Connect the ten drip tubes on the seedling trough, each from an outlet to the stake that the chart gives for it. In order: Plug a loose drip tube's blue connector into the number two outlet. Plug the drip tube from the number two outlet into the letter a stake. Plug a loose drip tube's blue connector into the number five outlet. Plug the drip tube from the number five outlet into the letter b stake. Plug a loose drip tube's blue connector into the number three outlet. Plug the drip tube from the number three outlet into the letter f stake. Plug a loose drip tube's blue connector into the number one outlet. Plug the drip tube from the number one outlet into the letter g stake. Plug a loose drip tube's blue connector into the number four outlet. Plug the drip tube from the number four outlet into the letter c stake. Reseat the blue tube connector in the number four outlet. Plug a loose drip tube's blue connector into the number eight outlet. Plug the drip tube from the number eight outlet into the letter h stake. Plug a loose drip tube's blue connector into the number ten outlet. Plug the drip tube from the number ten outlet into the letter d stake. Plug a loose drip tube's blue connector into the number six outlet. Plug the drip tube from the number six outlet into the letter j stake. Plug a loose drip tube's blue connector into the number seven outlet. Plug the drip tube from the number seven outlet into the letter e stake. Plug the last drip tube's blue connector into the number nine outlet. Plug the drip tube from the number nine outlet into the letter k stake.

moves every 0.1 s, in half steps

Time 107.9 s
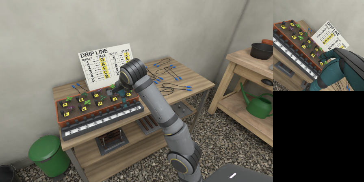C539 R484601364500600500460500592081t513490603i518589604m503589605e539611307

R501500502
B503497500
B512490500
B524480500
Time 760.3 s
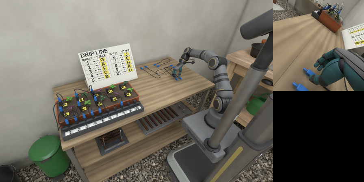C539 R587668510506598484407500463021t513522604i518555605m503556605e630609456

R499514496
R499514498
R500516500
R500516500
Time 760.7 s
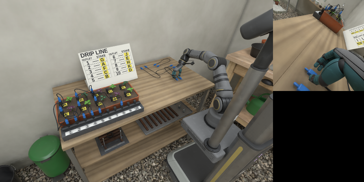C539 R587670509507598483408500461021t513522604i518555605m503556605e630609457

R500514500
R500512500
R502508499
R502508499
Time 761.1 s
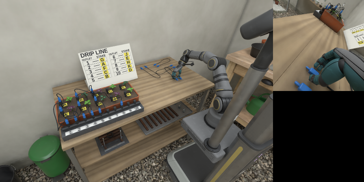C539 R587673509507598483408500462021t513522604i518555605m503556605e630610457

R500506500
R500506500
hold
R500504500
R500504500
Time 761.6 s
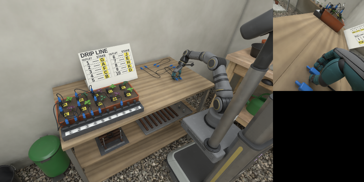C539 R587673509506598483408500462021t513522604i518555605m503556605e630610457

R500506500
R500500500
hold
R502498501
Rm501501500
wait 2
Rt500503500i500497500m500497500
Rt500504500i500495500m499496500
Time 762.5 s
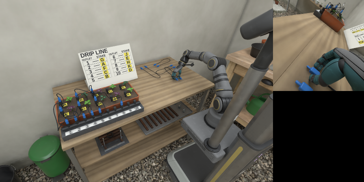C539 R587673509507598483408500462020t513523604i518555605m504556605e630610457

Rt500504500m499496500
Rt500504500i500495500m500495500
Rt500503500i500495500m500495500
Rt500502500i500496500m500495500
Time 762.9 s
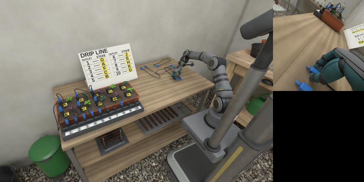C539 R587673509507598483408500462011t513527604i518550606m503550605e630610457

Rt501500500i500498500m500499500
Rt501507498i500495498m500499499
Rt501514495i500492496m500498498
Rt501518494i499490496m500496498
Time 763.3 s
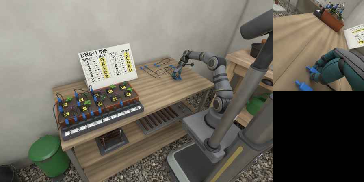C539 R587673509507598483408500462009t513527604i518548605m503549605e630610457

Rt501516494i499490496
Rt502515495m500495498
Ri499489496
Rt501510497i500492497m501496498
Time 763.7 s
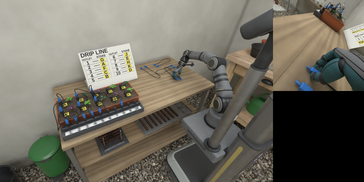C539 R587673509507598483408500462008t512528604i518549605m503549605e630610457

Rt500503499i500498499m500499499
Rt500499500i500501500m500501500
Rt500499500i500502500m500502500
Rt500499500i500502500m500502500
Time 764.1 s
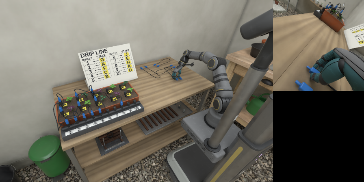C539 R587673509507598483408500462011t512526604i518550605m503551605e630610457

Rt500498500i500502500m500503500
Rm500502500
Ri500502500m500502500
Ri500503500
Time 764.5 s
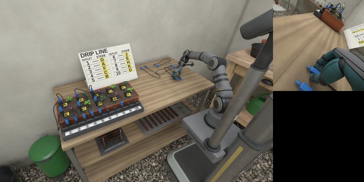C539 R587673509507598483408500462016t512525604i518553605m503554605e630610457

R499500502i500502500
R499498504
hold
hold
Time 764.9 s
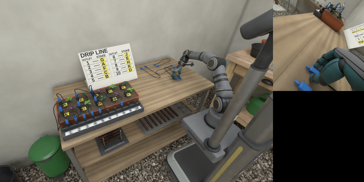C539 R587673510507598483408500462017t512525604i518554605m503554605e629611458

hold
R500500500
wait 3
R500502500
hold
R501502502
hold
Rm500501501
hold
hold
Rt501504501i500495500m500496501
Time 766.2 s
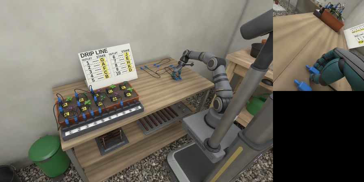C539 R587673510506598483408499461017t512525604i518554605m503554605e629611458

Rm500496500
Rt500505500i500494500m500495500
Rt500506500i500496500m500495500
Rt500503499i500498499m500499500
Rt501509497i500495498m500499499
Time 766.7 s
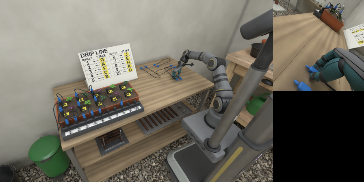C539 R587673510506598483408499461010t513527606i518550606m503550606e629611458

Rt502515494i499491496m500497498
Rt502518493i499488495m500495497
R502502499
hold
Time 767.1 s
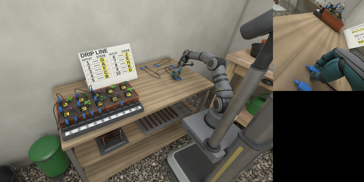C539 R587674510506598483408500461008t513529604i518549605m503550604e629611458

Ri499489496
Rm501495499
R500494500
R500482500
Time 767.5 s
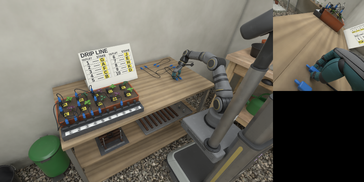C539 R587674510506598483408500462008t513529604i517550605m504550605e629611458

R500464500502500501500
R499444498507500504500
R500426494512500507500
R499412490522498510500
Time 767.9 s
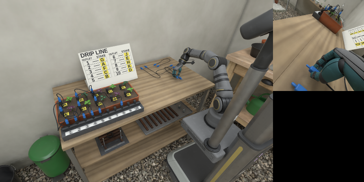C539 R587667510505599486408499462008t513529604i517550605m504550605e630608456

R500406487529498514500
R500408487537496518500
R504412486540496522500
R504416486540496522500
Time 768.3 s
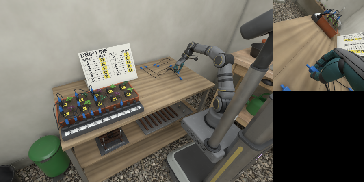C539 R587653509497600503408498460008t513529604i517550605m504550605e633598446

R502416487540496522500
R501416489542496521500
R498416494542496521500
R498416501542496523500
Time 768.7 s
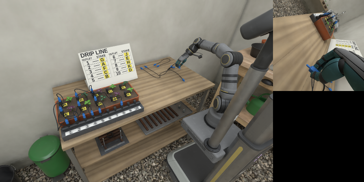C539 R586641508485596524409497458008t513530604i517550605m504550605e635591435

R495418506542496523500
R495420510542498523500
R493420510542498523500
R491420513542498521500t501516495m500494497
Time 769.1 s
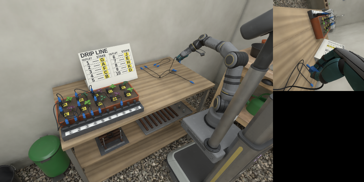C539 R585628509474586544411496455008t513530604i517550605m504550605e635587426

R489422514542496521500
R492426515539496520500
R493436512534498517500
R497448511527498515500
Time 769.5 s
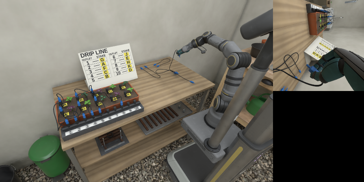C539 R583616512465572560412496453008t513529605i517550605m504550605e634586421

R498462509520500511500
hold
hold
hold
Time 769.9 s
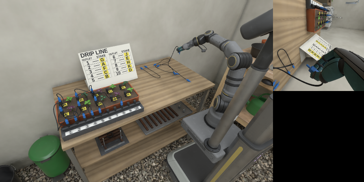C539 R583612513462565565412496453008t513529605i517550605m504550605e634586419

R501498502
hold
hold
hold
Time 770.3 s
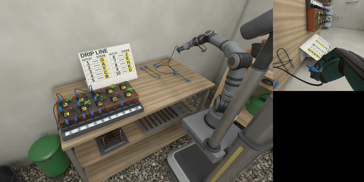C539 R583611513462565566412496453008t513529605i517550605m504550605e634586419

hold
hold
hold
hold
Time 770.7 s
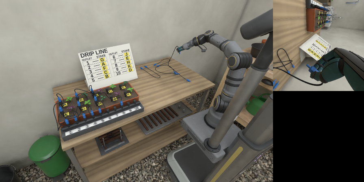C539 R583611513462565566412496453008t513529605i517550605m504550605e634586419

hold
hold
hold
hold
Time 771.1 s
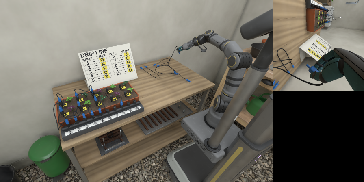C539 R583611513462565566412496453008t513529605i517550605m504550605e634586419

hold
hold
hold
hold
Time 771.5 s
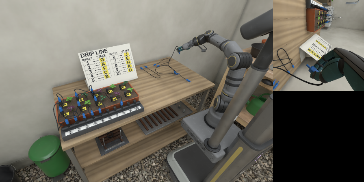C539 R583611513462565566412496453008t513529605i517550605m504550605e634586419

hold
hold
hold
hold
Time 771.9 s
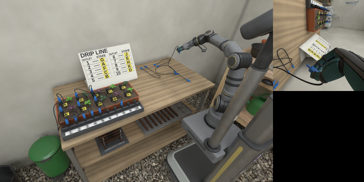C539 R583611513462565566412496453008t513529605i517550605m504550605e634586419

hold
hold
hold
hold
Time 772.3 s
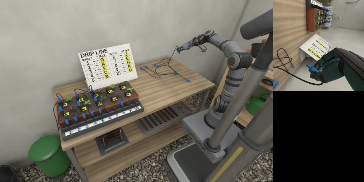C539 R583611513462565566412496453008t513529605i517550605m504550605e634586419

hold
R501498502
R499492504504498501500
R500484506507498504500
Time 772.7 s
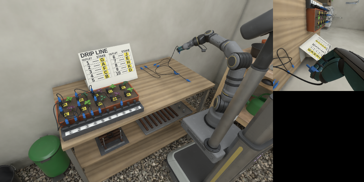C539 R583611513462564566412496452008t513529605i517550605m504550605e634586419

R499472511512498507500
R500462515517500508500
R500452521520500511500
R498444523524498512500
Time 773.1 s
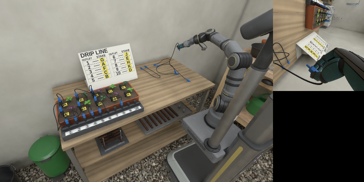C539 R583605515459557571413497452008t513529605i517550605m504550605e634586419

R499442525525498514500
R497440526527498515500
R498440528527498515500
R496440530527498515500
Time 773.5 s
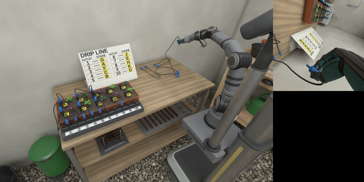C539 R582597519455546577413497450008t513529605i517550605m504550605e634586421

R494442531527498513500
R493440533525498514500
R493442533525498514500
R492442536525498514500
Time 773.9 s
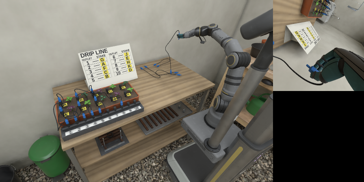C539 R581587524451530582414498449008t513529605i517550605m504550605e635587424

R492442536527498513500
R490444536527498513500
R491448534525498514500
R491452532522500512500
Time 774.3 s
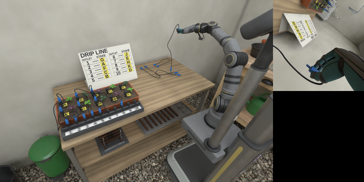C539 R579578530448516584415499448008t513529605i517550605m504550605e636589429

R493460527518500511500
R494468521515500508500
R496480514
hold
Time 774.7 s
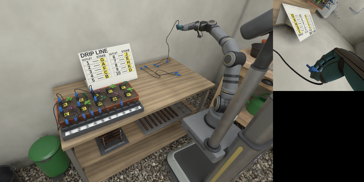C539 R578573533448508585415500447008t513529605i517550605m504550605e637590433

hold
hold
hold
hold
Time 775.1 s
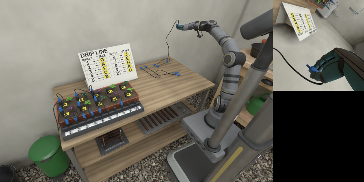C539 R578573533448507585415500447008t513529605i517550605m504550605e637591434

hold
hold
hold
hold
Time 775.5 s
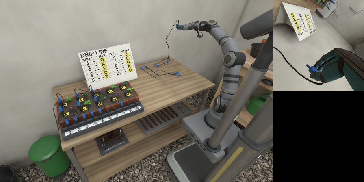C539 R578573533448507585415500447008t513529605i517550605m504550605e637591434

hold
hold
hold
hold
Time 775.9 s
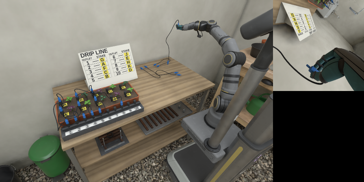C539 R578573533448507585415500447008t513529605i517550605m504550605e637591434

hold
hold
hold
hold
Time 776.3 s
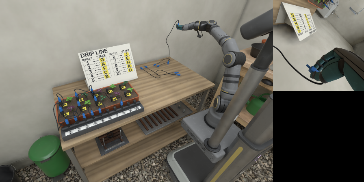C539 R578573533448507585415500447008t513529605i517550605m504550605e637591434

hold
hold
hold
hold
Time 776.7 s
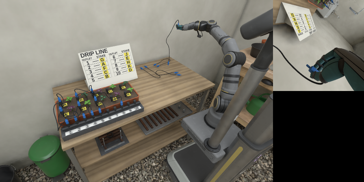C539 R578573533448507585415500447008t513529605i517550605m504550605e637591434

hold
hold
hold
hold
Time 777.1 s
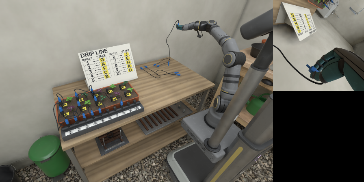C539 R578573533448507585415500447008t513529605i517550605m504550605e637591434

hold
hold
hold
hold
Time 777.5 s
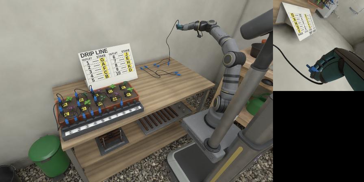C539 R578573533448507585415500447008t513529605i517550605m504550605e637591434

hold
hold
hold
hold
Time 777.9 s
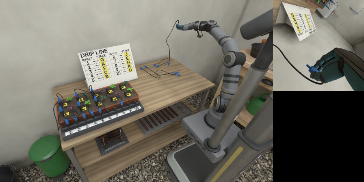C539 R578573533448507585415500447008t513529605i517550605m504550605e637591434

hold
hold
hold
hold
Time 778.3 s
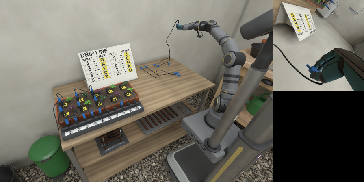C539 R578573533448507585415500447008t513529605i517550605m504550605e637591434

hold
hold
B499501500
B496503500
B490508500
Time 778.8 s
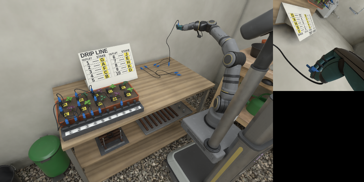C539 R578573532448507585415500447008t513529605i517550605m504550605e636591433

B484513500
B477519500
B471524500
B466529499
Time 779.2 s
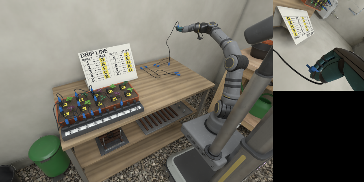C539 R575573520448507585415500447008t513529605i517550605m504550605e634591423

B461533499
B456536500
B452539500
B448543500
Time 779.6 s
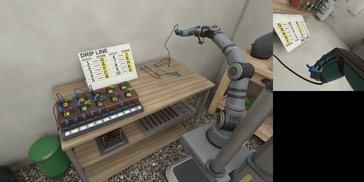C539 R569573498448507585415500448008t513529605i517550605m504550605e628591402

B445546499
B443548499
B441549499
B440550500
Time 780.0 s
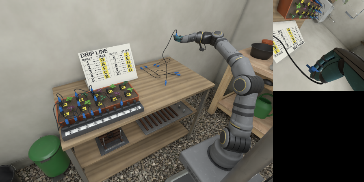C539 R561573469448507585415500448008t513529605i517550605m504550605e620591374

B439550500
B440550500
B440549499
B442548499
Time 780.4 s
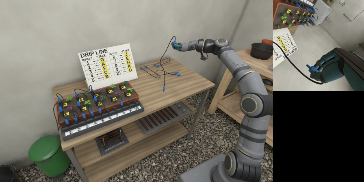C539 R552573440448507585415500448008t513529605i517550605m504550605e611591344

B444546499
B448543500
B451540500
B455537500
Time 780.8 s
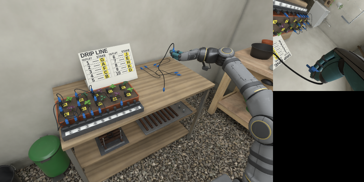C539 R545573414448507585415500448008t513529605i517550605m504550605e604591317

B459534499
B465530499
B470525500
B476520500
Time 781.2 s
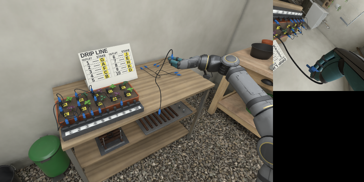C539 R540573397448507585415500448008t513529605i517550605m504550605e598591299

B482514500
B488509500
B495504500
hold
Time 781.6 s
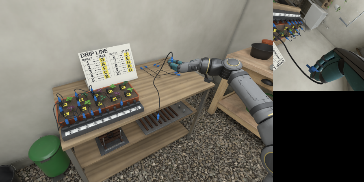C539 R539572391448507585415500448008t513529605i517550605m504550605e597591292

hold
hold
hold
hold
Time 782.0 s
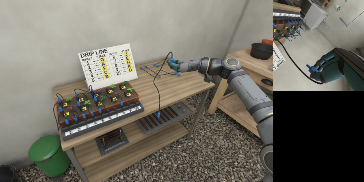C539 R539573392448507585415500448008t513529605i517550605m504550605e597591293

hold
hold
hold
hold
